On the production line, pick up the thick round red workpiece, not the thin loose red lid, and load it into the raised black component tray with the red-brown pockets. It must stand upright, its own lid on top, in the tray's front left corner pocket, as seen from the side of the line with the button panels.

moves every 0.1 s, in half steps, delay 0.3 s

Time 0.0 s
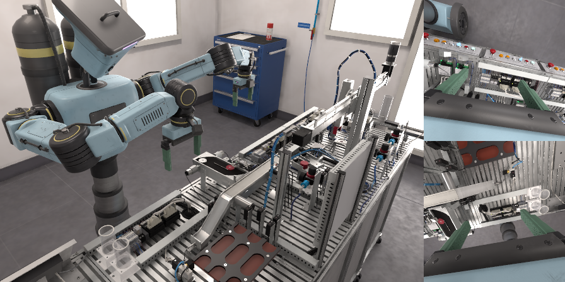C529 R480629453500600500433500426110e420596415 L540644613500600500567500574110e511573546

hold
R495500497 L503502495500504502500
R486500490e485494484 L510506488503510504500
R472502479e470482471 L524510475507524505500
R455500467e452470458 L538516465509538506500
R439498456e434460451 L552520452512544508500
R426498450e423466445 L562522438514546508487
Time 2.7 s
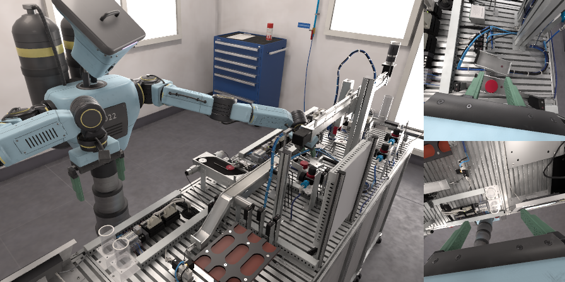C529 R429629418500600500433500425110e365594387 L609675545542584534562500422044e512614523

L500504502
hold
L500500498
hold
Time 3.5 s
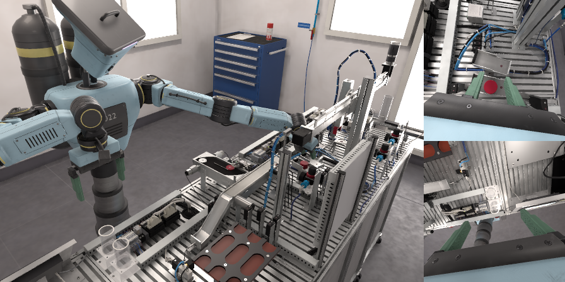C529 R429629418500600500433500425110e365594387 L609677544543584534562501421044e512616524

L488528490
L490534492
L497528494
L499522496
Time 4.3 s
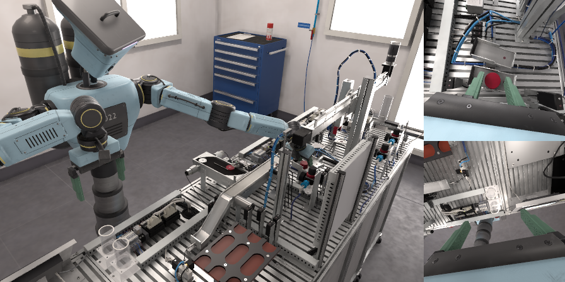C529 R429629418500600500433500425110e365594387 L606685542543584534562501421044e510620521

hold
L500500500498500500460
L500500500498500500460
L500500500500500500462
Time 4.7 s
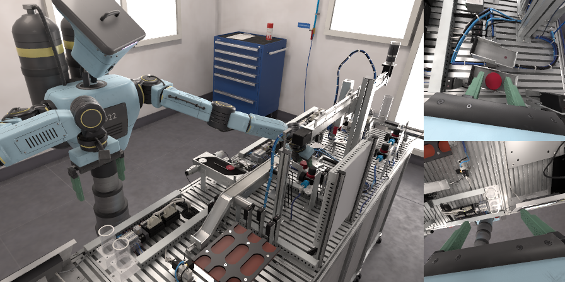C529 R429629418500600500433500425110e365594387 L606686542543584534562501421044e511621522

hold
hold
hold
L500498500
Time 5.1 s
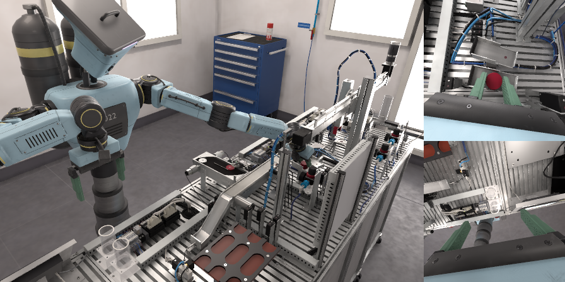C529 R429629418500600500433500426110e365594387 L606686542542584534562500421034e511621522

R500490500e498486500 L500490500e500484500
R500474500e498470500 L500474500e500470500
R500458500e500460500 L500458502e500458500
R500450500e500456500 L500452500e499452496
R500456500e500460500 L500456500e499458496
R500466500e500466500 L500464500e498466498
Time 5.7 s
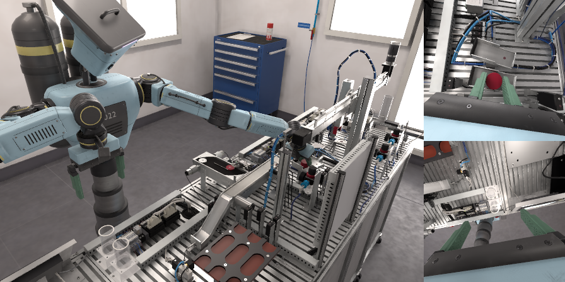C529 R429626418500600500433500425110e364590387 L606683542543584534562500421034e511617521

R500468500e500468500 L500468500e500468500
R500470500e500470500 L500470500e500470500
R500470500e500470500 L500468502e500468500
R500472500e500470498 L500472500e500470500
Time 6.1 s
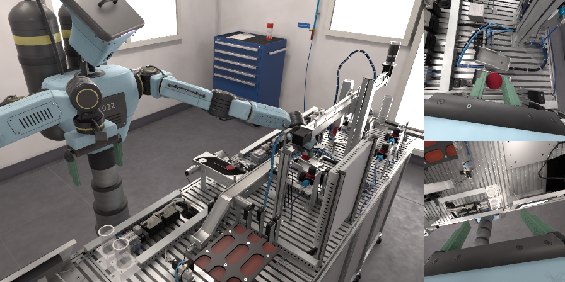C529 R429617418500600500433500426110e365581387 L606674542543584534562500421034e511608521

R500482500e498474498 L500482500e499480506
Le501492506
hold
hold
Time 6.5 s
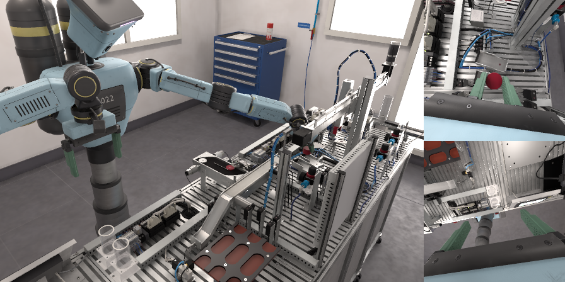C529 R429610418500600500433500425110e365575387 L606667542542584534562500421034e511601521

hold
hold
hold
Le495516495
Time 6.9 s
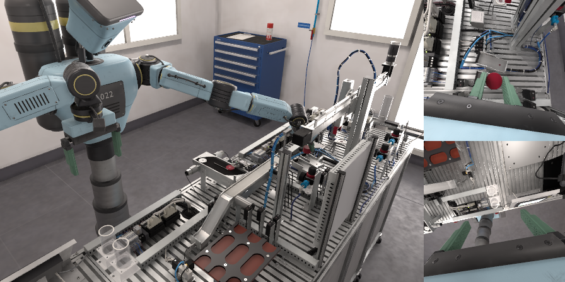C529 R429610418500600500433500426110e364573387 L606667542542584534562500421034e511600522

Le493526495
L500500500e493526497
Le494524501
Le494526503
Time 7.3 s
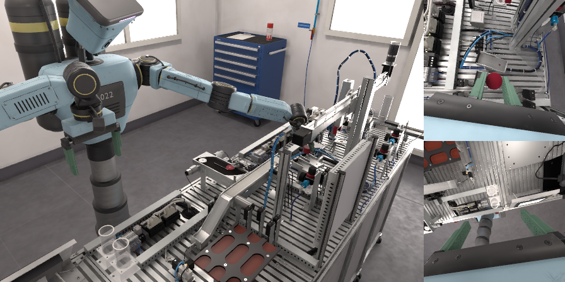C529 R429610418500600500433500425110e364573387 L606667542542584534562500421034e510602521

Le495526505
Le495526507
Le496524509
Le496524511
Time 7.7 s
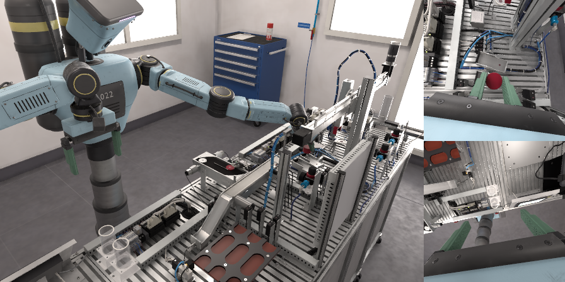C529 R429609418500600500433500425110e364573387 L606666542542584534562500421034e509607521

Le496524513
Le499522514
Le499522518
Le500520520
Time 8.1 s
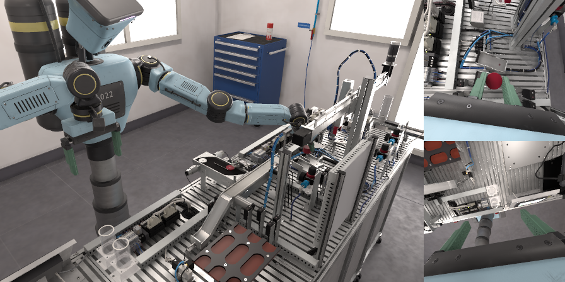C529 R429609418500600500433500425110e364573387 L606667542542584534562500421034e508613523

Le500518520
L500500500e499518518
L491492498500502500500e491524504
L480482491500504500500
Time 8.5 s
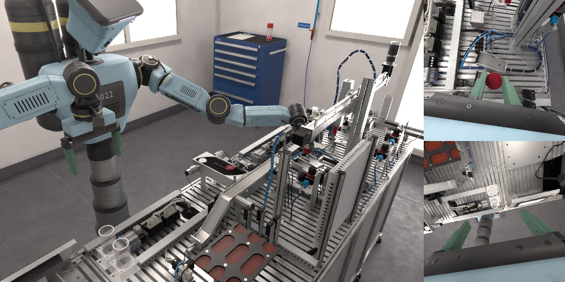C529 R429609418500600500433500425110e364573387 L606666542542584534562500421034e508618527

L460472479500506500500
L440468470500508500500
L420466464502510500500
L409466460502510500500
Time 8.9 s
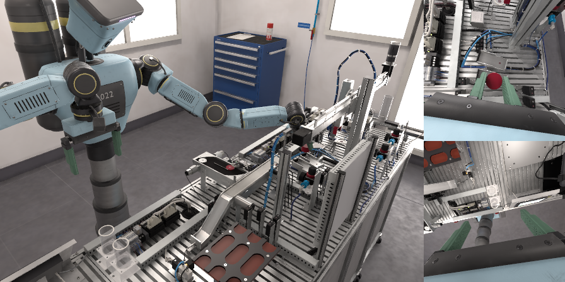C529 R429609418500600499433500425110e364573387 L603664541543584533560500420034e506623527

L405476458500510502500
L407486456500510502500e426538461
L408492452502510502500
L407494448502510502500
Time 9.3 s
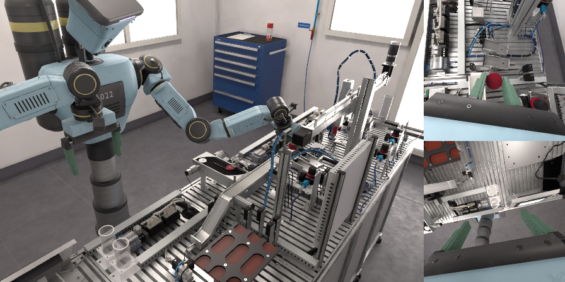C529 R429609418500600500433500425110e364573387 L585656532547584529553499415034e491634515

L412496443500510502500e428534485
L418496438500510500500e443542510
L421500433500510500500e446538514
L422502427500510502500e449528509
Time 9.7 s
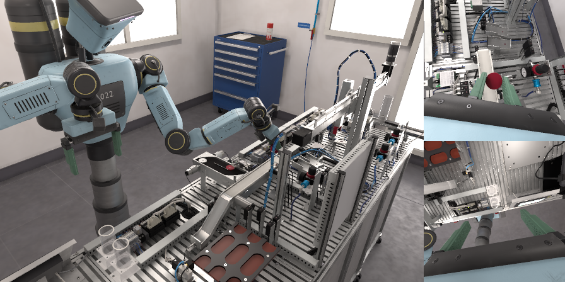C529 R429609418500600500433500425110e364573387 L565654521549584525546500411034e473642506

L425500422500510502500e457522510
L428500420500510500500e463518509
L432500419500510500500e472514505
L438498416500510502500e485508505
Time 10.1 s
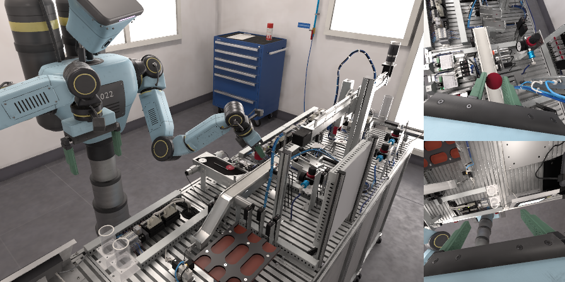C529 R429609418500600500433500425110e364573387 L547654505550584521538500408034e461650508

L446500406500510502500e496500501
L453504401500510500500e503494493
L461506399500510500500e510490488
L467506396500512500500e519482482
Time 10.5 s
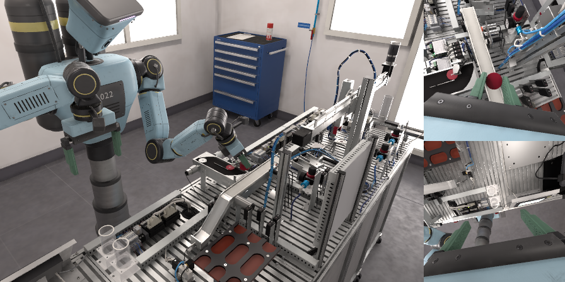C529 R429609418500600500433500425110e364573387 L534654489552584517532500405034e454653509

L477508394500512500500e524474477
L487512393500510500500e531468472
L499518396498510500500e535460469
L511522404498510500500e528456466
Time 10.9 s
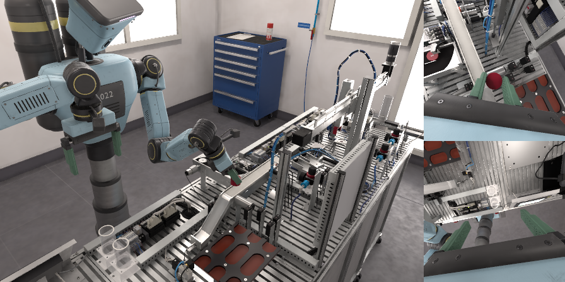C529 R429609418500600500433500426110e364573387 L524655467553584513524500403034e456651507

L519530423498512500500e519462472
L520540443498512500500e513474481
L518544466498510498500e509490494
L513542483500510498500e505504505
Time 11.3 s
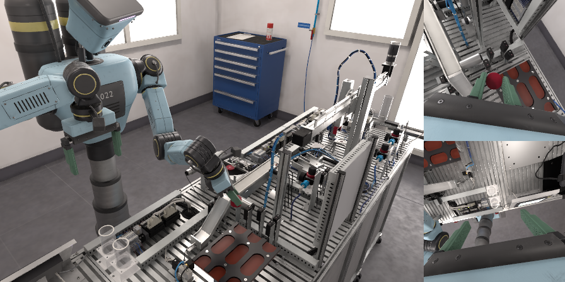C529 R429609418500600499433500425110e364573387 L524659442553584509515501401034e462642500

L509536494500508498500
L504526499500506500500
L502518500
L502516502
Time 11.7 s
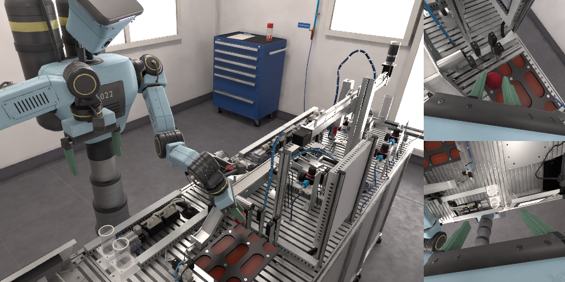C529 R429609418500600500433500426110e364573387 L527668436554584504507500400034e464639498

L502512502
L500506500
L500502500
hold
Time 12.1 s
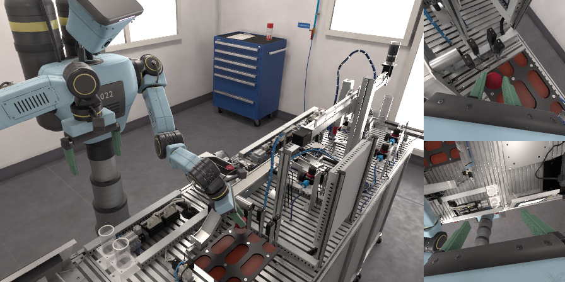C529 R429609418500600500433500426110e364573387 L527673436554584503505500400034e464641499

hold
L498502502
L498506502
L498514502
L498518502
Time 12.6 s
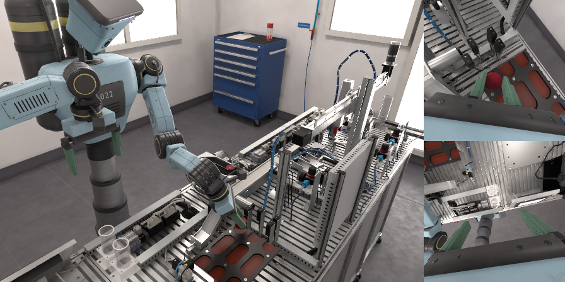C529 R429609418500600500433500425110e364573387 L527673436554584503505500400034e464641499

L498518502
L498514500
L500512500
L500510500
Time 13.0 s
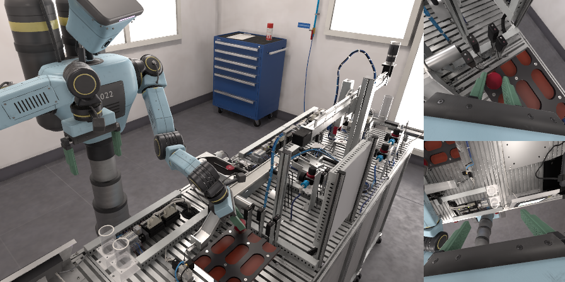C529 R429609418500600500433500425110e364573387 L527676436554584503505500400034e463642500

hold
L500502502
hold
hold
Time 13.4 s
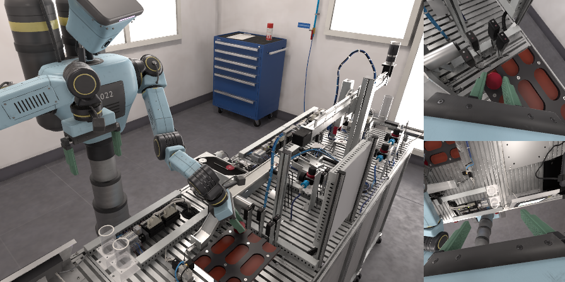C529 R429609418500600500433500425110e364573387 L527679436554584503505500400034e463643500

hold
L500500498500500500516
hold
L500500500
hold
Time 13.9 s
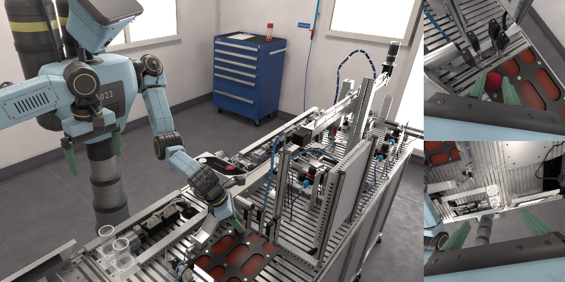C529 R429609418500600500433500425110e364573387 L527679437554584503505500400034e463643501

L500496500
L500488500
L500474500
L496458501e506498499
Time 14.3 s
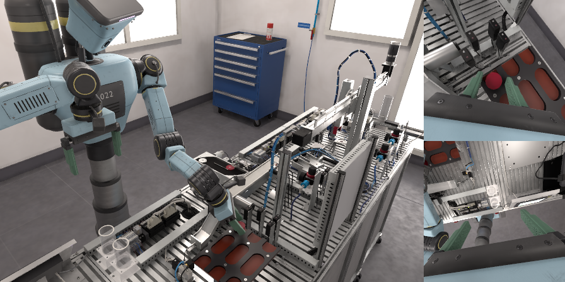C529 R429609418500600500433500425110e364573387 L527679436554584503505500400050e463643500

L491444506e504498499
L484430513e498498498
R500500500 L479428516500500500530
L475436517
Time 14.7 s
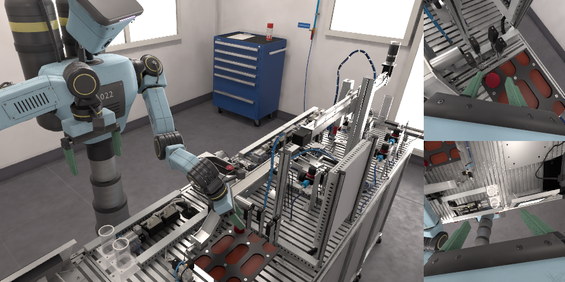C529 R429609418500600500433500426110e364573387 L526672437554584503505500400050e463642500

L476448515500500500540e502500502
L478460514500500500539e507500503
L484472511e502500500
L489484506
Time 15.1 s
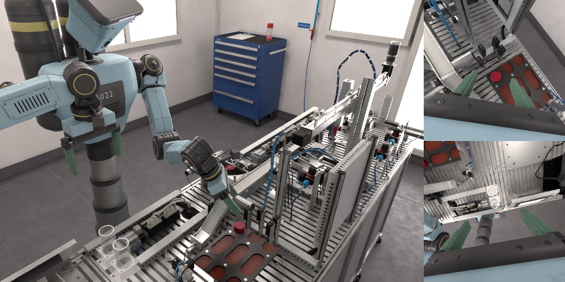C529 R429609418500600500433500425110e364573387 L521657440554584502505500400078e462642500

L494492503
hold
hold
hold
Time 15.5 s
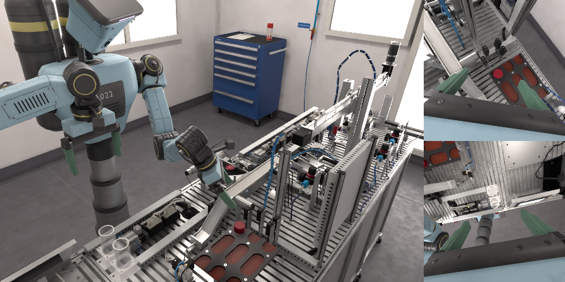C529 R429609418500600500433500426110e364573387 L518651442554584502505500400110e462643500

hold
hold
hold
hold
